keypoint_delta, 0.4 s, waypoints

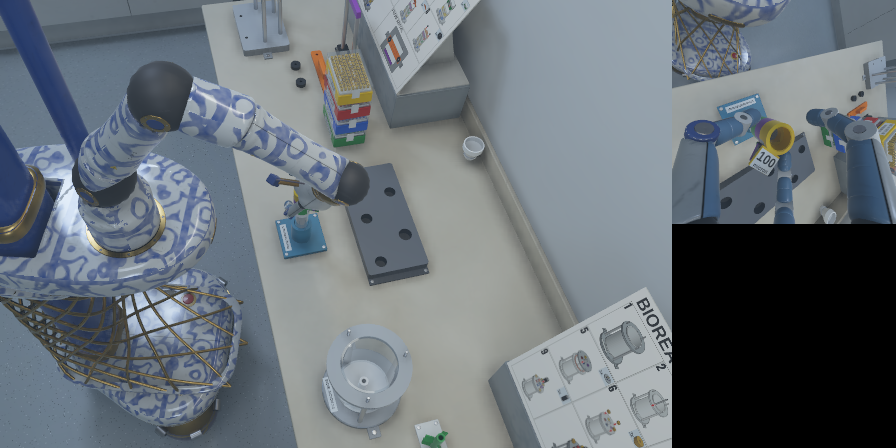R -8 1026 705, -31 81 50, 54 -28 79, 61, tips 0 -38 147, 32 19 147, -34 20 146. Base. Camera 2013, 5 85 52, 100 -6 0

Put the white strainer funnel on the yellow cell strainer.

R502491497498500496503498504t500499500i502501500m499500500 B500500500
